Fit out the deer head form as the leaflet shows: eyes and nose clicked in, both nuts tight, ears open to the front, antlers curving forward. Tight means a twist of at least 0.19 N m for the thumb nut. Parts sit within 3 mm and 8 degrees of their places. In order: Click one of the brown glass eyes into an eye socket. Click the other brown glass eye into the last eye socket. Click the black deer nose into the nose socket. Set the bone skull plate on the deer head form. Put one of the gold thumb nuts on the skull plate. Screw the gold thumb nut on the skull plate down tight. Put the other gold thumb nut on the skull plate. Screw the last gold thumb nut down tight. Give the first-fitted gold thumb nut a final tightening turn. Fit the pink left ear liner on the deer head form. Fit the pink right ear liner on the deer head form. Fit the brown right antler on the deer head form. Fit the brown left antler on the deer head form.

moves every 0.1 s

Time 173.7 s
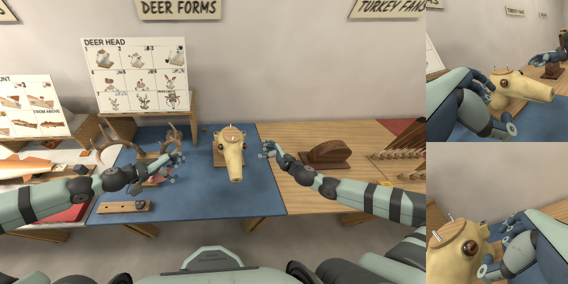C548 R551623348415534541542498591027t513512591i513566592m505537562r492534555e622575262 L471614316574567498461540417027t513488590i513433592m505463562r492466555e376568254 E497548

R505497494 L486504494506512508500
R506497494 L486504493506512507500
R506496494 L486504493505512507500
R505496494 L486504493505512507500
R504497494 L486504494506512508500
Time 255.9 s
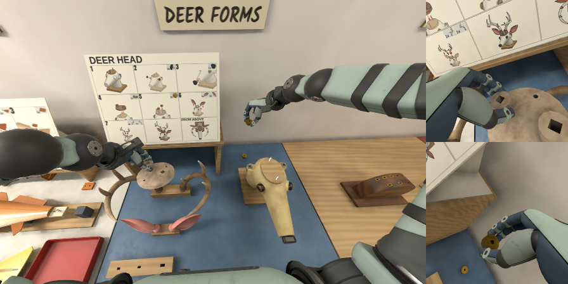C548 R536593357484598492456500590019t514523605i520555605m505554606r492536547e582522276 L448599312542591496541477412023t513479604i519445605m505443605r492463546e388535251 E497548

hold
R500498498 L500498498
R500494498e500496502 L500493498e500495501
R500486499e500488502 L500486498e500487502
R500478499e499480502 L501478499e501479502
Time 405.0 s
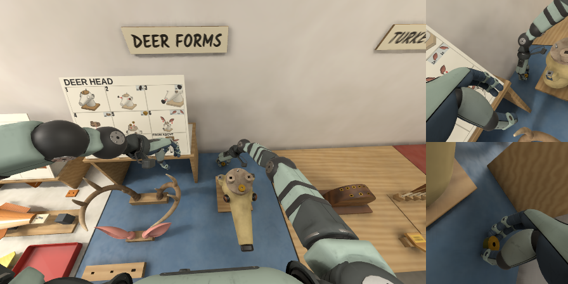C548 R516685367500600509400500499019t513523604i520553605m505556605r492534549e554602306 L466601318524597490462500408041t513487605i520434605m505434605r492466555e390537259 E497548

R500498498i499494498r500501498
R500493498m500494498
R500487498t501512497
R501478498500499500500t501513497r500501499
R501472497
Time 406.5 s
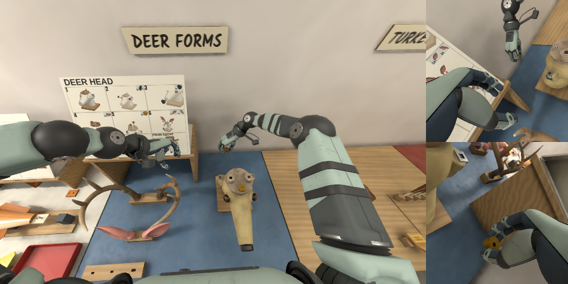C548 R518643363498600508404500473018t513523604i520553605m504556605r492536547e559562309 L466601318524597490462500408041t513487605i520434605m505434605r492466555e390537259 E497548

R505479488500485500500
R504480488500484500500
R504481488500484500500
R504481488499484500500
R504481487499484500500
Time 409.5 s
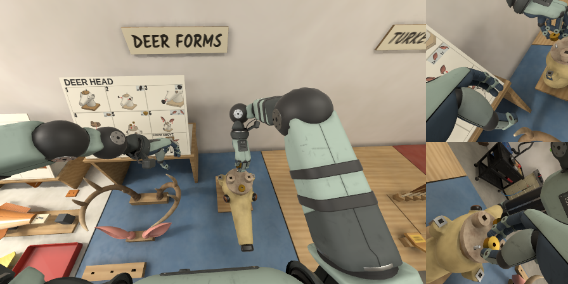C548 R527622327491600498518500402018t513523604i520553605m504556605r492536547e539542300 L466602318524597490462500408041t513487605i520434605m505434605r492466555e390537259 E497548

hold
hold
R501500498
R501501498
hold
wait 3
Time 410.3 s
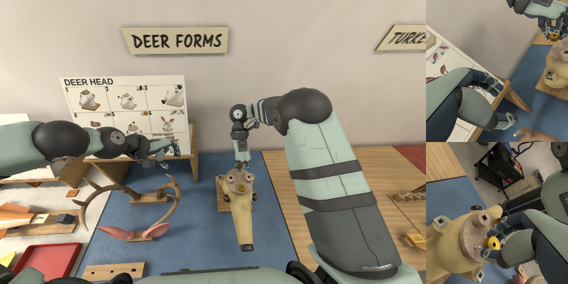C548 R527623327491600498518500402018t513523604i520553605m504556605r492536547e539542300 L466602318524597490462500408041t513487605i520434605m505434605r492466555e390537259 E497548

R502500498e501498499
R502502498t500513496m501493497
R501502498
R501503498
R501503498
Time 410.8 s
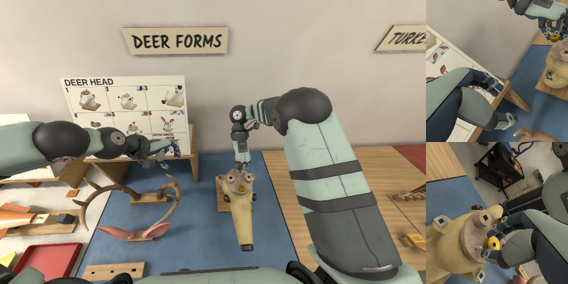C548 R527624326491600498518500402018t512524604i520553605m506556605r492536547e538541300 L466602318524597490462500408041t513487605i520434605m505434605r492466555e390537260 E497548

R501504498
R501503499
R501503499
R501503498
R501504498
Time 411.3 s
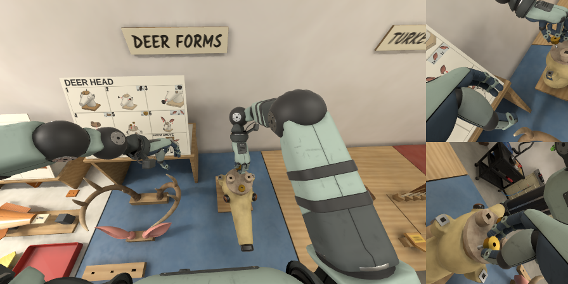C548 R527626326491600498518500402018t512524604i520553605m506556605r492536547e537542300 L466602318524597490462500408041t513487605i520434605m505434605r492466555e390537260 E497548

R501503498
R501503499
R501503499t502513497i498494499m499492497
hold
R502501498
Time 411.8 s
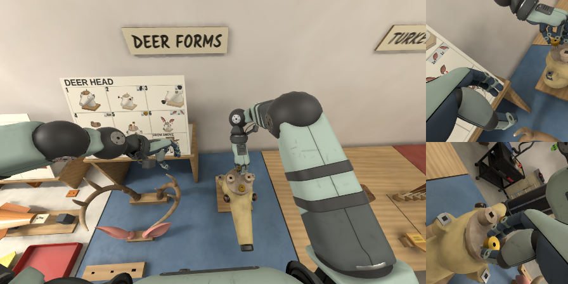C548 R527628326492600498518500402018t512523604i520553605m505556605r492536547e537544301 L466602318524597490462500408041t513487605i520434605m505434605r492466555e390537260 E497548

R501501498
hold
hold
hold
hold
R501501498
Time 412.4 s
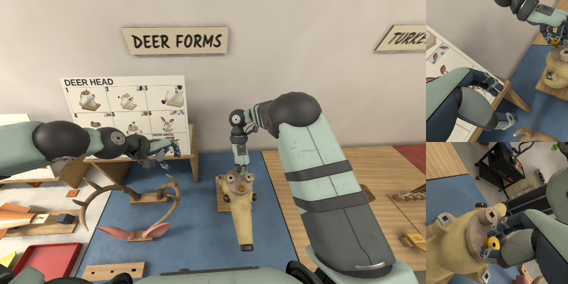C548 R527628326492600498518500402018t513523605i520553606m505555605r492536547e536544301 L466602318524597490462500408041t513487605i520434605m505434605r492466555e390537260 E497548

hold
R501502498
hold
R501501499
R502501499
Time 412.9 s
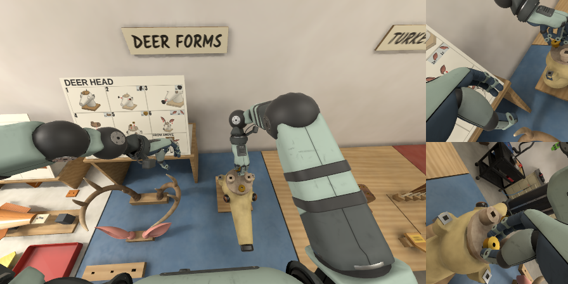C548 R527629326491600498518500402018t513523605i520553606m505555605r492536547e536544301 L466602318524597490462500408041t513487605i520434605m505434605r492466555e390537260 E497548

R502502498
R502502498
R502501498500501500500
R502501498500508500500
R502501497500515500500
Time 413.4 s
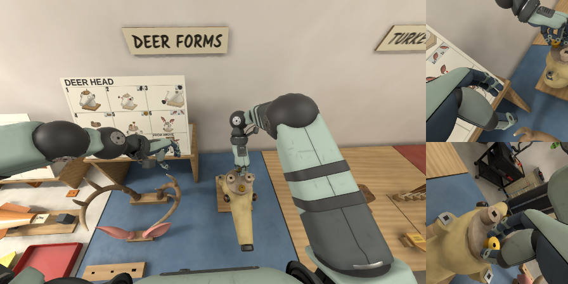C548 R527630326492600499514500401018t513523605i519552606m505555605r492536547e537544301 L466602318524597490462500408041t513487605i520434605m505434605r492466555e391537260 E497548

R502500497500519500500e519495501
R501500497500520500500
R501501498500521500500
R501501498500521500500
R501500497500521500500
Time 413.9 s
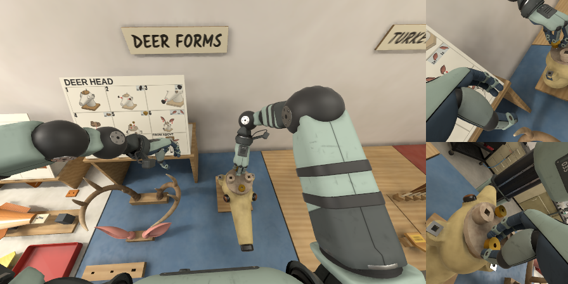C548 R527630326492600501478500402018t512523605i519552605m505555605r492536547e545541301 L466601318524597490462500408041t513487605i520434605m505434605r492466555e390537260 E497548

R501500497501520500500
R501501498501520500500
R501501498500520500500
R501500498500520501500
R501500498500520501500
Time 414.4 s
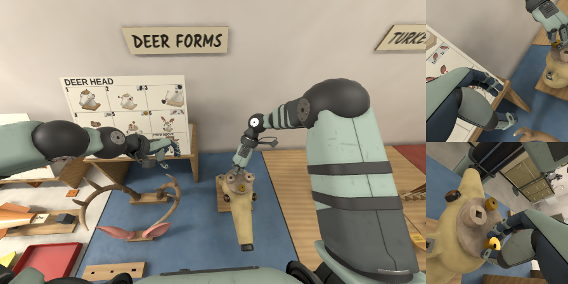C548 R527630326493600505445500416018t512523605i519551605m505555605r492536547e550537299 L466601318524597490462500408041t513487605i520434605m505434605r492466555e390537260 E497548

R501500498500520500500t503514495i500496498m500493497
R501500498500521500500
R501501498500520500500
R501500498500520500500
R501500498500520500500
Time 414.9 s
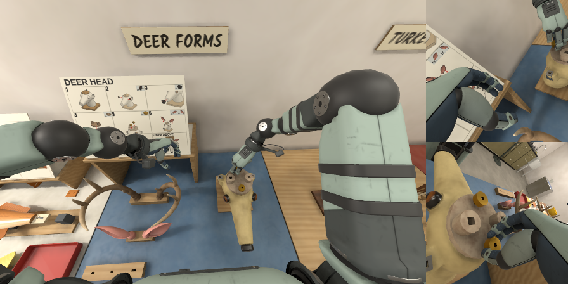C548 R527630325495600507419500441017t512524604i520552605m505556604r492536547e553532296 L466602318524597490462500408041t513487605i520434605m505434605r492466555e390537259 E497548

R501500498500521500500
R501500498500520500500
R501501498500520500500
R501500498500520500500
R501500498500519500500
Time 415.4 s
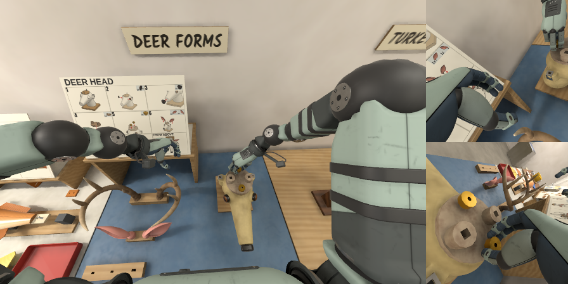C548 R527630325497600508403500474017t512524604i520552605m505556605r492536547e555528292 L466601318524597490462500408041t513487605i520434605m505434605r492466555e390537260 E497548

R501500498500513500500
hold
hold
R501500499t502509498i499497499m500493498
R500500499499499499500t501503500i500499500m500498500
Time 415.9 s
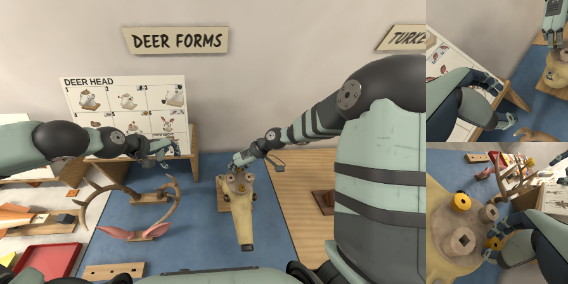C548 R527630325498600508401500486017t512524604i520552605m505556605r492536547e556526291 L466601318524597490462500408041t513487605i520434605m505434605r492466555e390537260 E497548

R498500499498499499500t500499500i500501500m500501500
R497500499497500500500
R495500499497500500500i500501500m500501500
R493499499498500500500t500501499i500502500m500502500
R492498499498500500500t500500499i500503500m500504500
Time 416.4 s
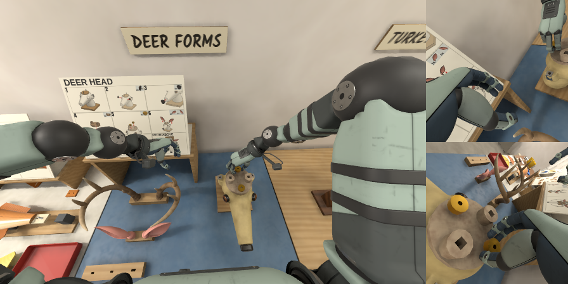C548 R525630325500600504401500485024t512519604i520553605m505558605r492536547e554527292 L466601318524597490462500408041t513487605i520434605m505434605r492466555e390537260 E497548

R491498499498500500500t500497499i500509500m500507500r500499502
R491498499498499500500t500495500i500512501m500510501r500499504
R491498500498499500500t500493500i500514501m500511501r500499504
R492498500t500491500i500513500m500512500r500499505
R492498499t500490500i500512500m500512500r500499504
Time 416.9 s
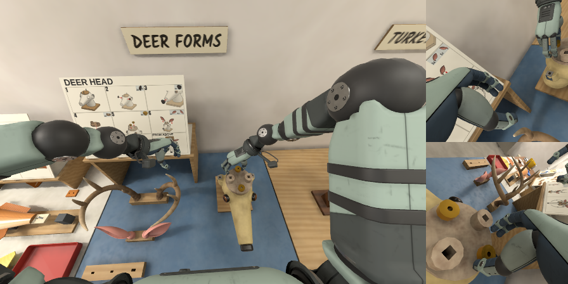C548 R521629325500600500401500485054t514504604i520569606m505571606r492535551e553528292 L466601318524597490462500408041t513487605i520434605m505434605r492466555e390537260 E497548

R493498496t499489499i500512500m500512500r500499504
R493498492t499487498i500511500m500512500
R494499492t499488497i500510500m500511500
R495500493m500506499
R495500495t500501501i499503500m500501500
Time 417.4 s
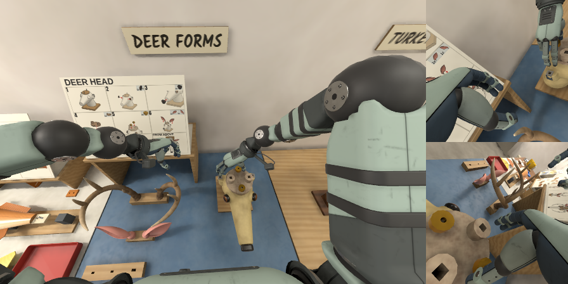C548 R518629323500600500401500485081t513486601i520586605m505588605r492534555e551527291 L466601318524597490462500408041t513487605i520434605m505434605r492466555e390537260 E497548

R495500495t500505502i499501500m500499500
R496500495
R496500496t499506502
R495500497t499506502
R495499498t498506502
